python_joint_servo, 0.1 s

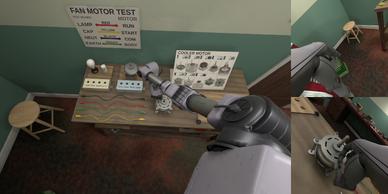R joints 21 23 50 37 -108 -157, 352 -448 78, 1 0 -100, -79 62 -1, 7, tips 15 31 108, 22 62 109, 5 44 74, -11 40 66, -27 37 59. L joints -52 49 123 -4 -37 58, 266 414 198, 0 0 -100, -99 -14 0, 96, tips 15 12 123, 26 -105 124, 5 -106 125, -16 -106 122, -40 -102 103. Torso joints 662. Base. Head -57 65. Camera 193 -51 953, 23 -35 -91, -84 -54 0
right.servo_j([0.371, 0.400, 0.873, 0.642, -1.880, -2.742])
right.gripper.move(0.007)
right.move_thumb(0.015, 0.031, 0.108)
right.move_index(0.022, 0.062, 0.109)
right.move_middle(0.005, 0.044, 0.074)
right.move_ring(-0.011, 0.040, 0.066)
right.move_little(-0.027, 0.037, 0.059)
left.servo_j([-0.911, 0.854, 2.143, -0.066, -0.652, 1.019])
left.gripper.move(0.096)
left.move_thumb(0.015, 0.012, 0.123)
left.move_index(0.026, -0.105, 0.124)
left.move_middle(0.005, -0.106, 0.125)
left.move_ring(-0.016, -0.106, 0.122)
left.move_little(-0.040, -0.102, 0.103)
torso.move(0.662)
base.move(0.000, 0.000, 0.000)
head.move(-0.995, 1.134)

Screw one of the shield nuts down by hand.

right.servo_j([0.391, 0.347, 0.847, 0.457, -1.908, -2.939])
right.gripper.move(0.001)
right.move_thumb(0.015, 0.036, 0.108)
right.move_index(0.021, 0.057, 0.109)
right.move_middle(0.005, 0.044, 0.073)
right.move_ring(-0.011, 0.040, 0.065)
left.servo_j([-0.908, 0.849, 2.144, -0.060, -0.653, 1.009])
